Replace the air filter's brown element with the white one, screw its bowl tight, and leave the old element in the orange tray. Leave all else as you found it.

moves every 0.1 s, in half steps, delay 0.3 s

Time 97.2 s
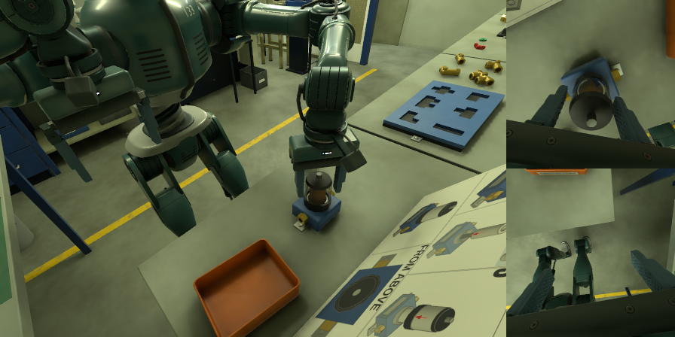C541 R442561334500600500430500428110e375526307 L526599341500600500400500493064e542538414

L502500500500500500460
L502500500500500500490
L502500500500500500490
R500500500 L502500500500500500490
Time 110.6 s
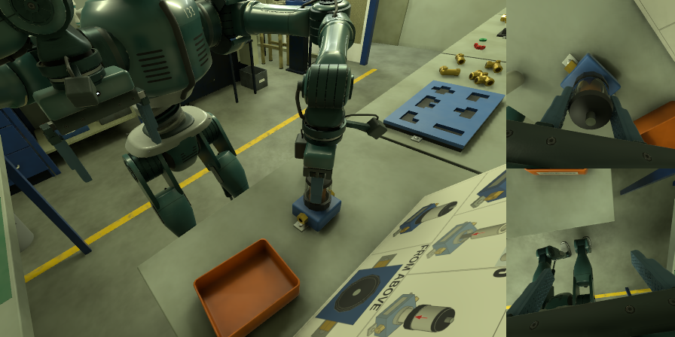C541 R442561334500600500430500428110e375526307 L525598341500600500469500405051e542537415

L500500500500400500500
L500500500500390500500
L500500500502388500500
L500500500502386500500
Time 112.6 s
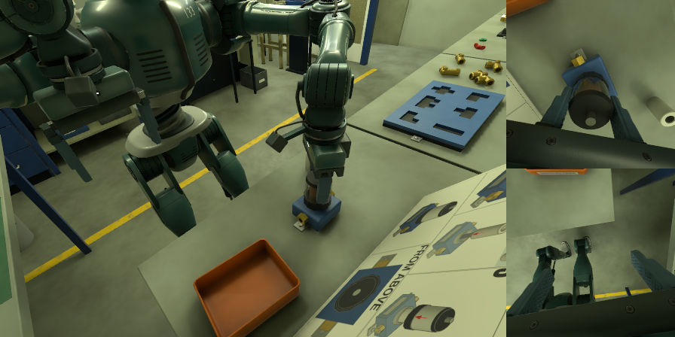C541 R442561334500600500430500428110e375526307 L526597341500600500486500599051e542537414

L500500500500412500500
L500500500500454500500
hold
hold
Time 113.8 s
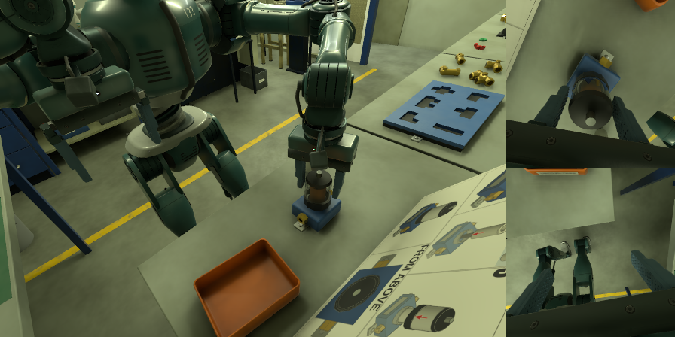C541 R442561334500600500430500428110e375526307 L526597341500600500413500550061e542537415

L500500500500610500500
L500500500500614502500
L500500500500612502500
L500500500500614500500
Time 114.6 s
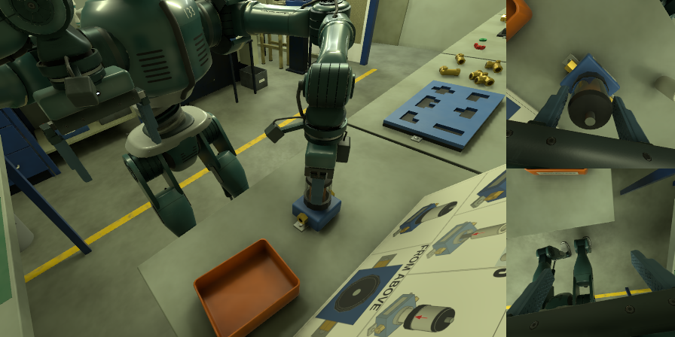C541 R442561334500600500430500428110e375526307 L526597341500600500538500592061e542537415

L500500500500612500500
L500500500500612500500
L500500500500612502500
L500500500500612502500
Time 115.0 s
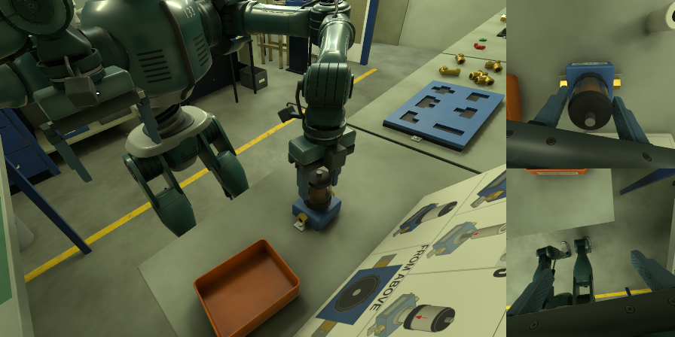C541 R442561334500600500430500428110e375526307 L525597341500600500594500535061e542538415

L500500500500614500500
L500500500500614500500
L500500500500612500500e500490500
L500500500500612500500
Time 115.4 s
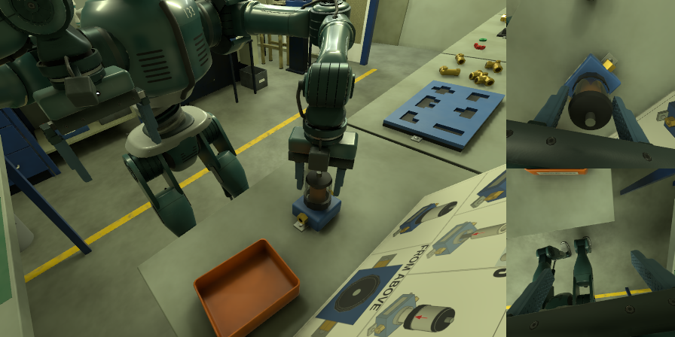C541 R442561334500600500430500428110e375526307 L526597341500600500590500456061e542538415

L500500498500614500500
L500500500500612500500
L500500500500606502500
L500500500500566502500
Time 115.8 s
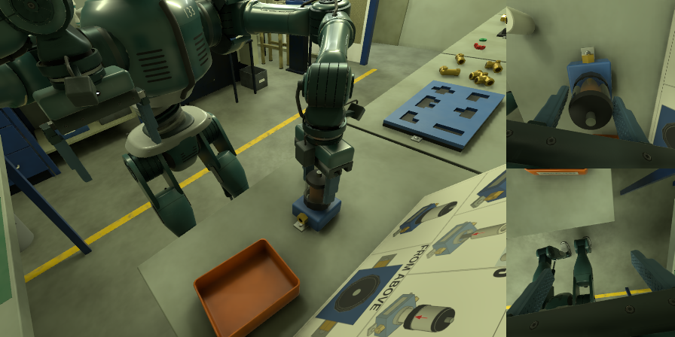C541 R442561334500600500430500428110e375526307 L525597341500600500529500404061e542537414

L500500500500526500500
hold
L500500500500500500460
L500500500500500500460
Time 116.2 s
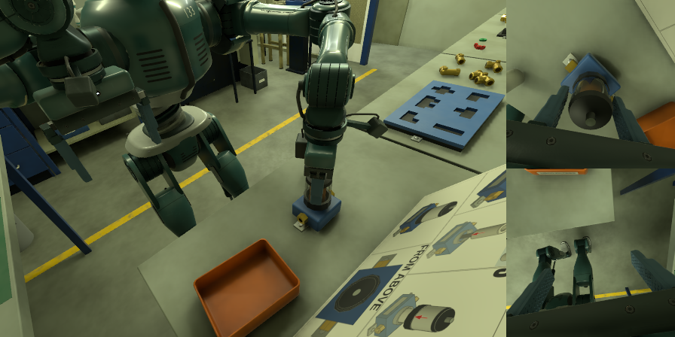C541 R442561334500600500430500428110e375526307 L525597341500600500469500405061e542537414

L500500500500500500460
L500500500500500500490
L500500500500492500490
L500500500500454500490
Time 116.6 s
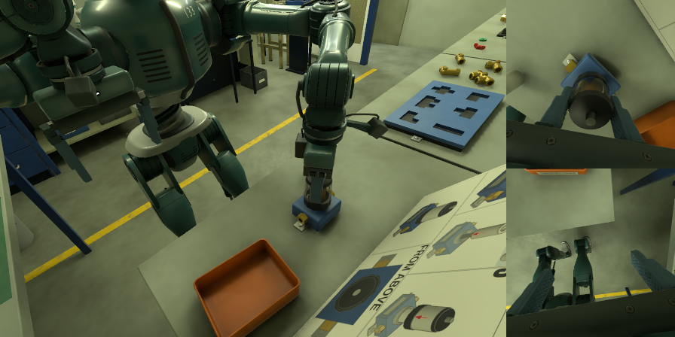C541 R442561334500600500430500428110e375526307 L525597341500600500469500405051e542537414

L500500500500412500500
L500500500500392500500
L500500500500388500500
L500500500500388500500
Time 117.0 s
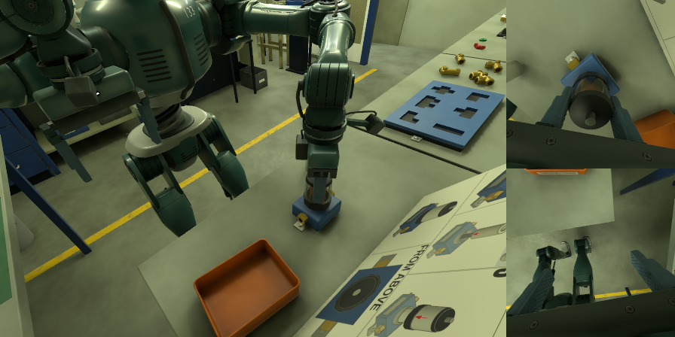C541 R442561334500600500430500428110e375526307 L525597341500600500491500400051e542537414

L500500500502386500500
L500500500502388500500
L500500502502386500500
L500500502502388500500
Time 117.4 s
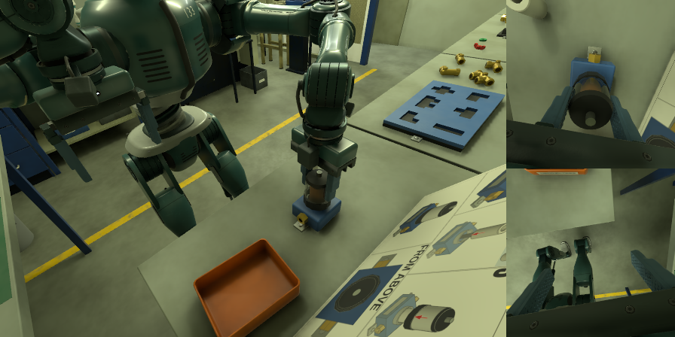C541 R442561334500600500430500428110e375526307 L525597341500600499566500425051e542537415

L500500502502388500500
L500500502502386500500
L500500502502388500500
L500500502502388500500
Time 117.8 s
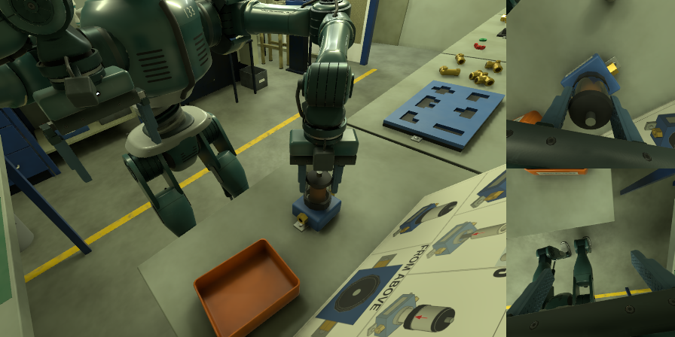C541 R442561334500600500430500428110e375526307 L525597341500600499600500497051e542537415

L500500502502386500500
L500500502502388500500
L500500502502388502500
L500498502502388502500
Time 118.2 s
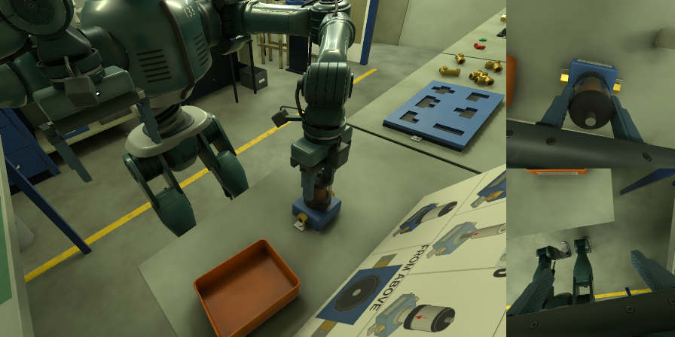C541 R442561334500600500430500428110e375526307 L526597341501600499570500571051e542537415

L500496500502386502500
L500494500502386500500
L500492500502386500500
L500492500502388500500
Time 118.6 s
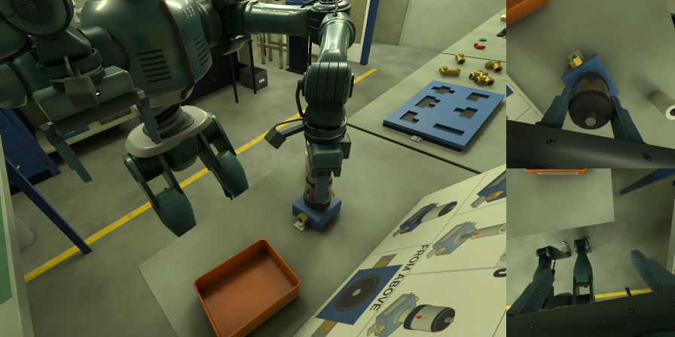C541 R442561334500600500430500428110e375526307 L526597341500600500497500600051e542537415

L500490500502394500500
L500490500502432500500
hold
L500502500500496500500
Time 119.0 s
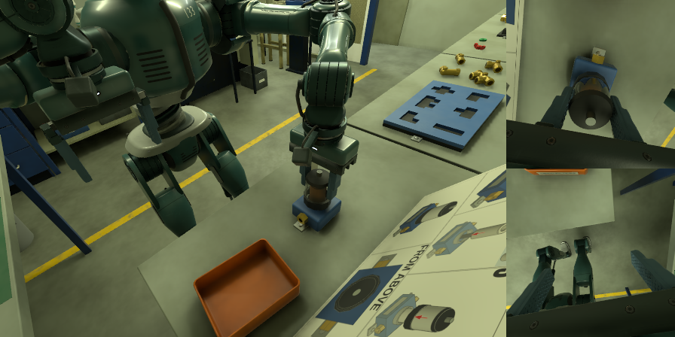C541 R442561334500600500430500428110e375526307 L526597341500600500424501565051e542537415

hold
hold
R520506502500500500497 L498476500
R544514503500500500491 L500450502
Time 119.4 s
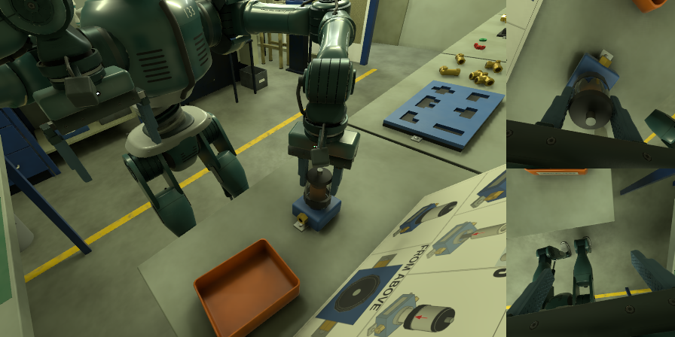C541 R442561334500600500430500428110e375526307 L526596341500600500413500549051e542536414

R572522507 L504426503
R590528509500500500493e591492484 L509422508
R600530511 L524436523
R602530511498500500494 L540460543
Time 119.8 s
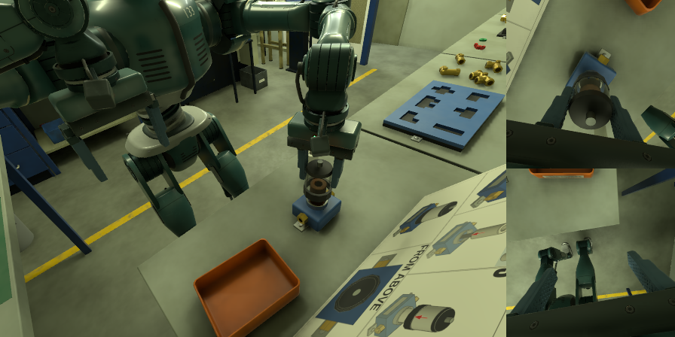C541 R448563334500600500430500428101e379526305 L526589341500600500413500549051e542534415

R602530511 L559484561
R602530511500500498494 L571494572
R600532509500500498500 L576500577
R600532509500500498493 L577500580
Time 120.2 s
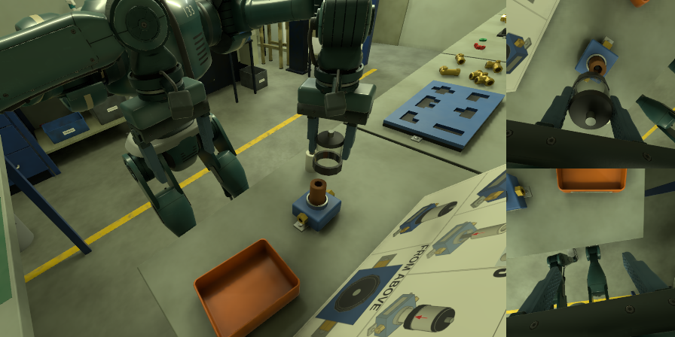C541 R469569336499600500430499428088e400525303 L532578348500600500413500549051e545527420

R602530509 L577502582
R602530509498500498494e587504533 L577500580
R602530509 L579500582500500500500
R602530509498500500491 L579500580
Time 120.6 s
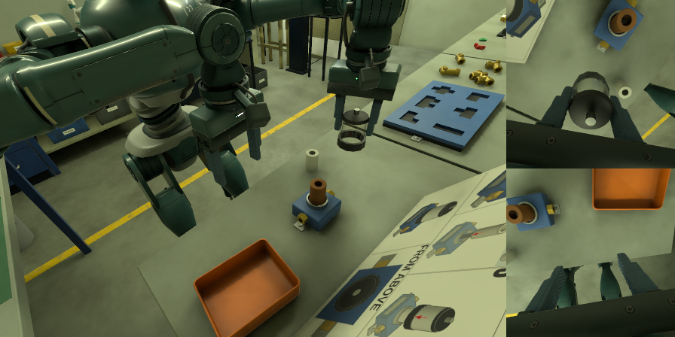C541 R493576338500600501430500428075e425528306 L550577366500600500413500549051e554528441

R600530511 L579500580
R594528510 L579500580
R573522505 L577500580e499500561
R551514502 L577500580500500500500e496496558
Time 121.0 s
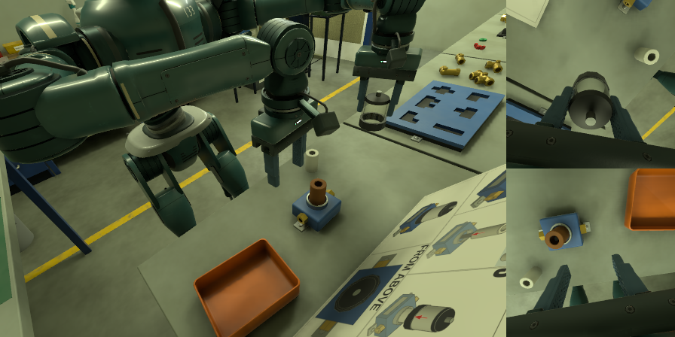C541 R511582340499600500430499428060e439529313 L565577381500600500413500549051e557529453

R526508501 L578500578
R510502500 L574500575
L557500559
L538500541
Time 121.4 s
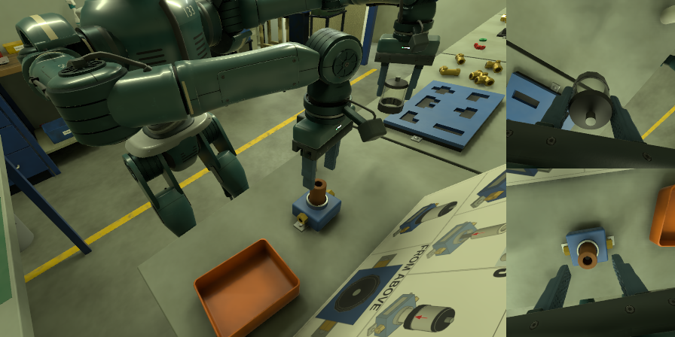C541 R525586341499600500430499428060e452532322 L582578398500600500413500549051e557530467

L520500521
R500500500
hold
hold
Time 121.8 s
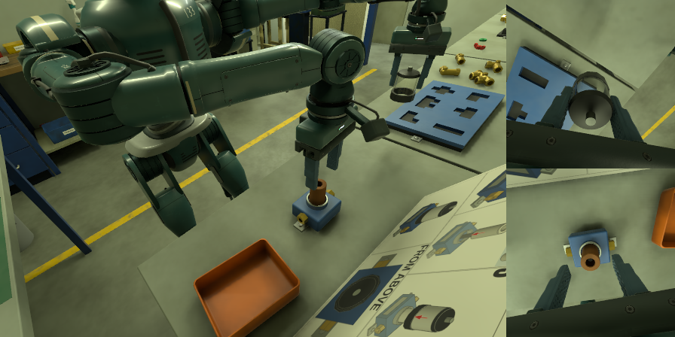C541 R526586341500600500430500428060e453532323 L593578409500600500413500549051e556530474

hold
R497518505
R494538509500500500486
R494552507
R498554502
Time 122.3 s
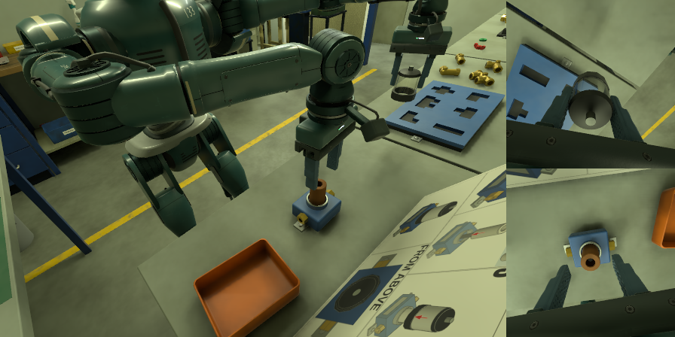C541 R526586341500600500430500428060e453532323 L593578409500600500413500549051e556530474

R500546500
R500536500
R500518500
hold
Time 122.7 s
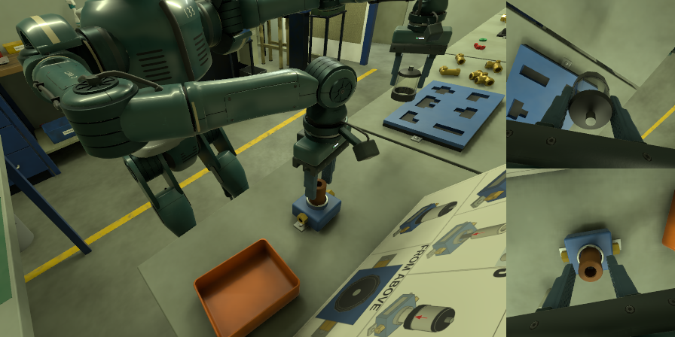C541 R525597342500600500430500428046e452537323 L593578409500600500413500549051e556530474

R500500500
R500500500500500500460
R500500500500500500460
R500500500500500500460
hold
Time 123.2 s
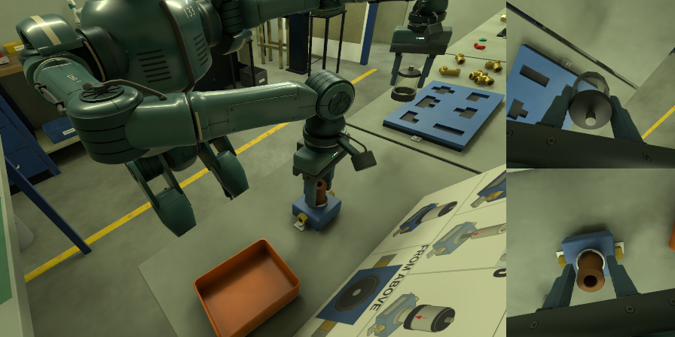C541 R525600342500600500430500428046e452539323 L593578409500600500413500549051e556530474

hold
hold
hold
hold
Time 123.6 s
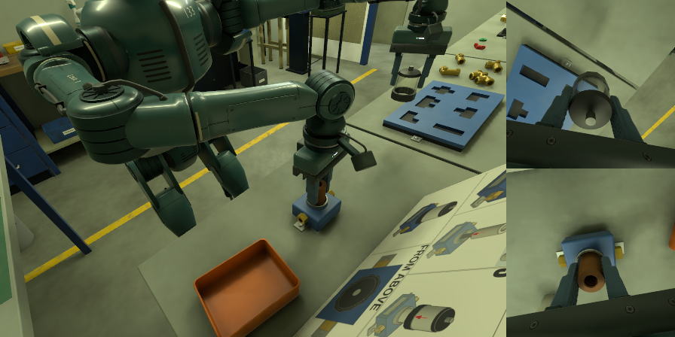C541 R525600342500600500430500428031e452539323 L593578409500600500413500549051e556530474

R500478500
R500454500
R498432498
R493428492
R481446475
R464472458
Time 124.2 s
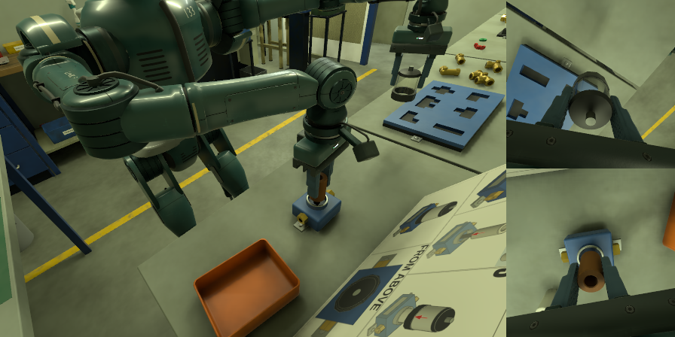C541 R525594342500600500430500428031e452537323 L593578409500600500413500549051e556530474

R449496440
R439512430
R433522422
R431522418
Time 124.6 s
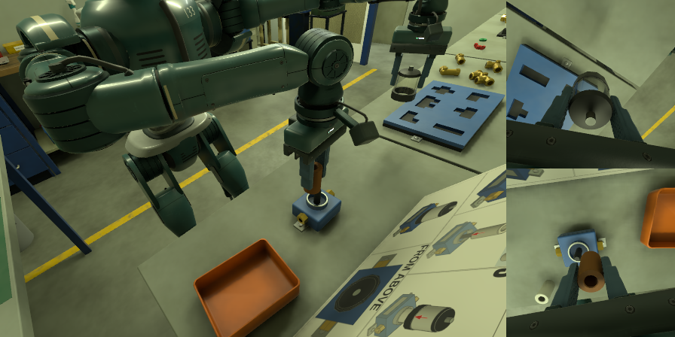C541 R520585336500600500430500428031e448531319 L593578409500600500413500549051e556530474

R433520419
R433520419
R433520420
R436518425
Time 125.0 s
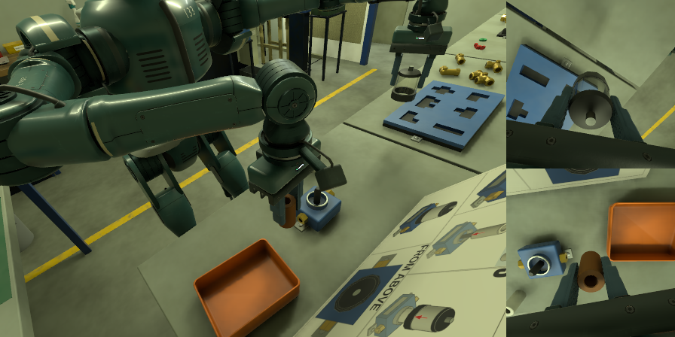C541 R506589320500600500430500428031e433533309 L593578409500600500413500549051e556530474

R451514443
R464510458
R482506480
hold
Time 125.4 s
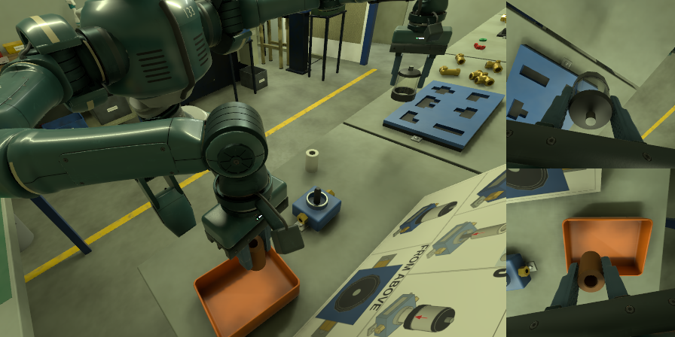C541 R492593304500600500430500428031e418535304 L593578409500600500413500549051e556530474

hold
hold
R500520500
R500540500
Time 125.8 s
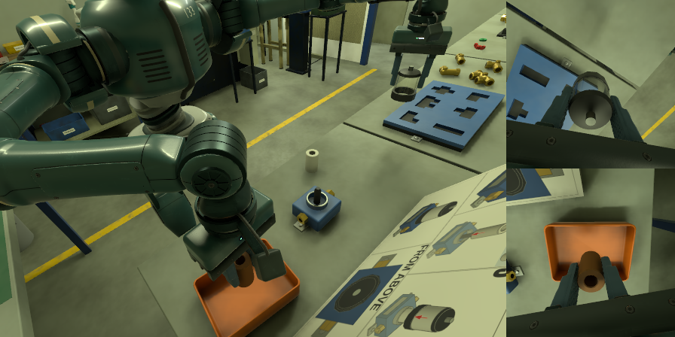C541 R488594300500600500430500428031e413536303 L593578409500600500413500549051e556530474

R500556500e506518501
R500556498e506516501
R500548500
R500534500
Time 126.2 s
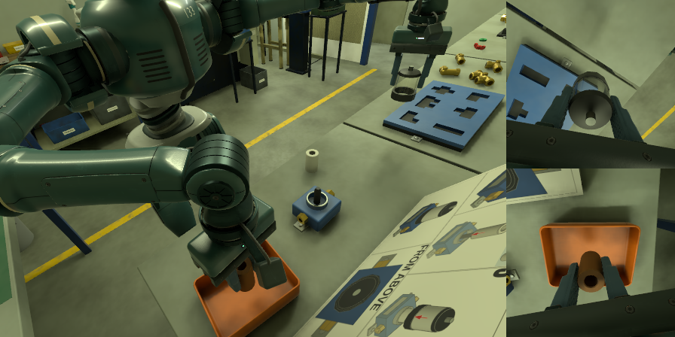C541 R489599300500600500430500428031e413538303 L593578409500600500413500549051e556530474

R500518500
hold
hold
hold
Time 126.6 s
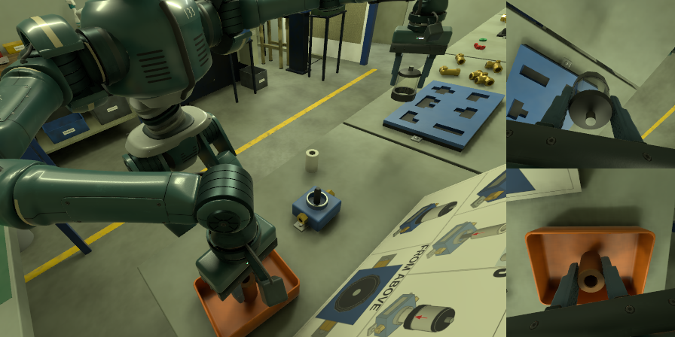C541 R489608300500600500430500428031e414541303 L593578409500600500413500549051e556530474

R500504500500500500519
hold
R500502500
hold
hold
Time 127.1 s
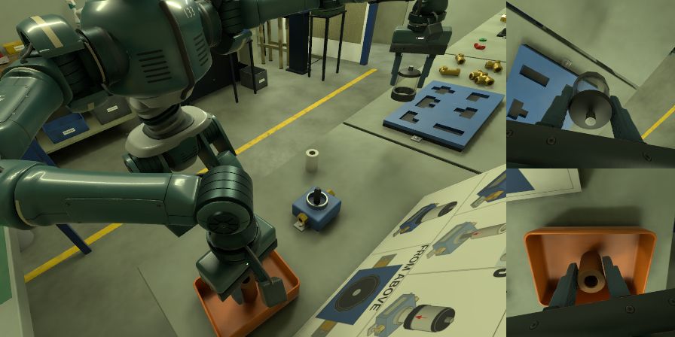C541 R489609300500600500430500428039e414542303 L593578409500600500413500549051e556530474

hold
R500486500500500500508
R500462500
R503438505500500500517
R507426514
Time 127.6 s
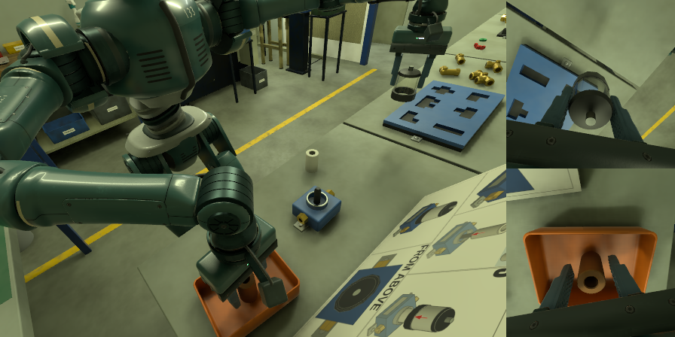C541 R489609300500600500430500428050e414542303 L593578409500600500413500549051e556530474

R518436532
R531462558
R542486580
R550496594
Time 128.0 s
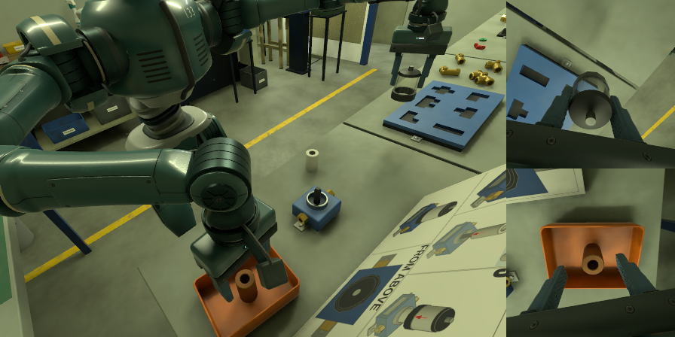C541 R489597301500600500430500428071e414537303 L593578409500600500413500549051e556530474

R552500601
R553500605
R552500603
R554500603
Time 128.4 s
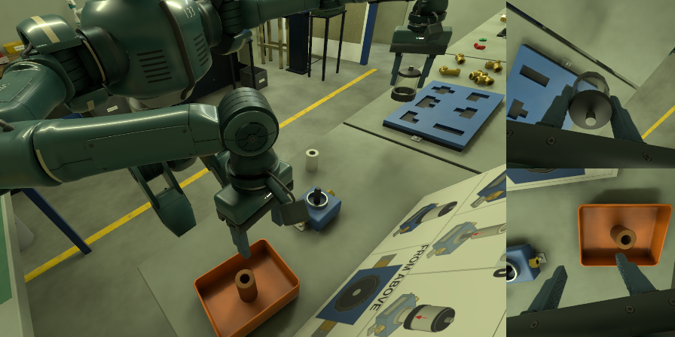C541 R497592316500600500430500428071e423535305 L593578409500600500413500549051e556530474

R554500603
R556500604
R554500603
R553500605
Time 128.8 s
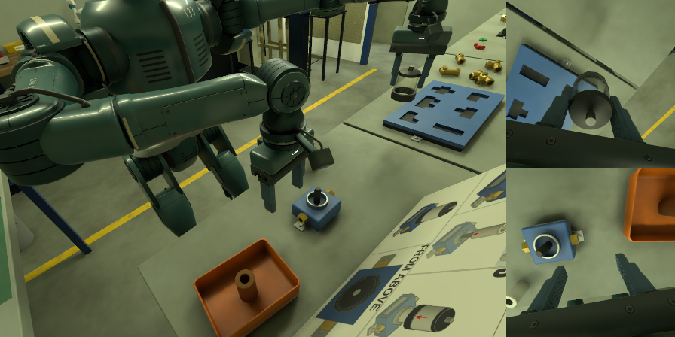C541 R509592338499600500430499428071e438535312 L593578409500600500413500549051e556530474

R551500599
R548500592
R540502574500500498500
R526508550
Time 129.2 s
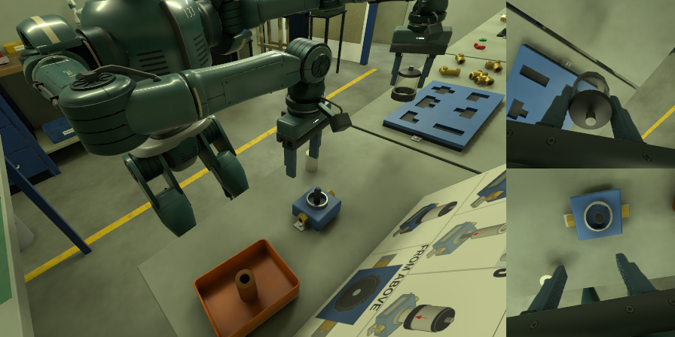C541 R521592360499600500430499428071e454536325 L593578409500600500413500549051e556530474

R513510525
hold
hold
hold
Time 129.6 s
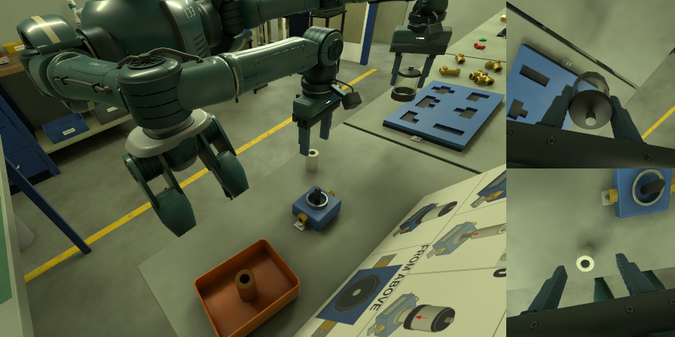C541 R529593376499600500430499428071e464536337 L593578409500600500413500549051e556530474

R500500500
R500504502500500500491
R496520507
R494540511500500500482
R494554509
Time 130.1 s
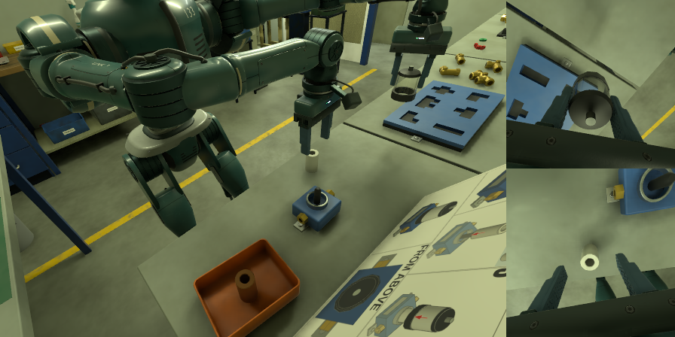C541 R529594377500600500430500428071e465537338 L593578409500600500413500549051e556530474

R499558506
R500550502
R500538500
R500520500
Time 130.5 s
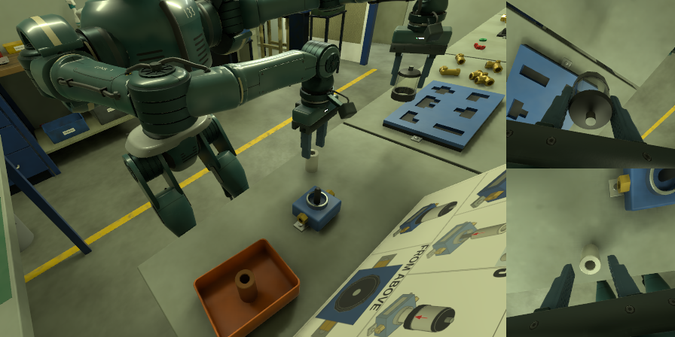C541 R529601379500600500430500428048e465540338 L593578409500600500413500549051e556530474

hold
R500500500
R500498500500498500460
R500498500500500500460
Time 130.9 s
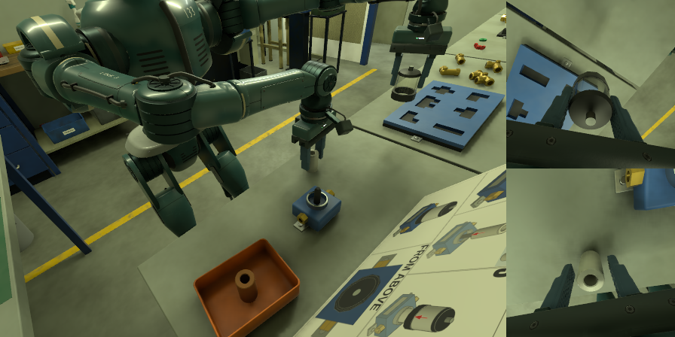C541 R529609379500600500430500428048e465544339 L593578409500600500413500549051e556530474

R500500500500500500460
R500500500500500500465
hold
hold
